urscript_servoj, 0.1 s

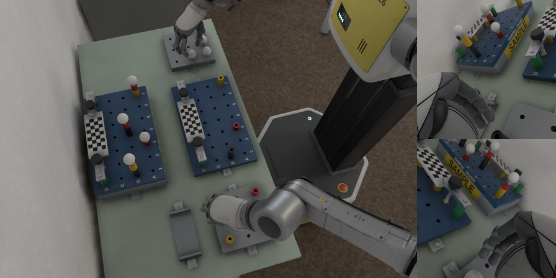R joints 23 71 -49 136 33 -58 50, 503 -261 79, 0 0 -100, 91 42 0, 41, tips 14 22 134, 26 79 136, 6 79 136, -11 44 71. L joints 41 83 -63 125 57 -36 29, 558 324 96, -1 -1 -100, -82 58 0, 32, tips 15 -26 134, 25 -74 135, 7 -74 135, -11 -43 71. Torso joints 728. Base. Camera 656 526 946, -12 -44 -89, -96 26 0
servoj([0.4019, 1.2425, -0.8508, 2.3812, 0.5673, -1.0164, 0.8669]) # right
rq_move(155) # right
set_thumb([0.014, 0.022, 0.134]) # right
set_index([0.026, 0.079, 0.136]) # right
set_middle([0.006, 0.079, 0.136]) # right
set_ring([-0.011, 0.044, 0.071]) # right
servoj([0.7126, 1.4515, -1.1022, 2.1770, 0.9902, -0.6338, 0.5069]) # left
rq_move(176) # left
set_thumb([0.015, -0.026, 0.134]) # left
set_index([0.025, -0.074, 0.135]) # left
set_middle([0.007, -0.074, 0.135]) # left
set_ring([-0.011, -0.043, 0.071]) # left
set_torso([0.728])
set_base([0.000, 0.000, 0.0000])

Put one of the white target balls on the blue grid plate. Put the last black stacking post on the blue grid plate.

set_middle([0.006, 0.080, 0.135]) # right
servoj([0.6914, 1.4454, -1.0949, 2.1806, 0.9398, -0.6357, 0.5385]) # left
set_thumb([0.014, -0.026, 0.134]) # left
set_index([0.026, -0.075, 0.135]) # left
set_base([0.000, 0.000, 0.0007])
